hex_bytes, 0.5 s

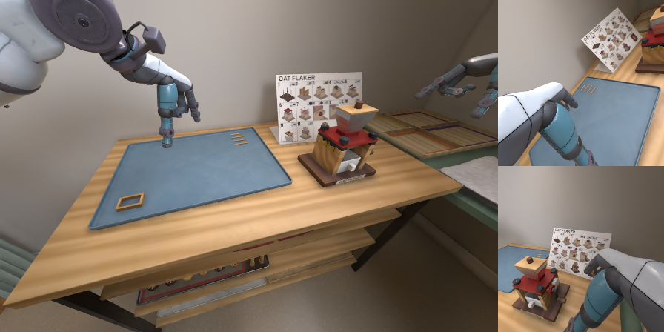R 569 154 488, -52 84 -12, -30 -5 95, 85, tips 21 -14 152, 21 129 153, 9 54 93. L -170 191 402, 0 100 0, -24 0 -97, 85, tips 21 13 152, 21 -129 153, 9 -54 93. Camera 405, 0 62 78, 100 0 0

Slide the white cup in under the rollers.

done
